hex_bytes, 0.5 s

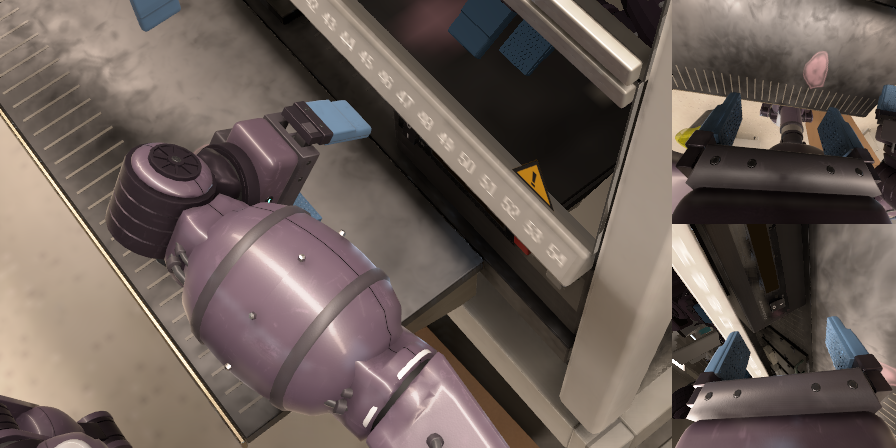R -85 829 482, 64 60 48, -48 80 -36, 94. L -251 753 641, 0 100 0, 60 0 -80, 94. Camera 1969, -8 89 46, 100 9 0

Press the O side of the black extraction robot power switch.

8048017EF7F17FE802000800800800800800800000
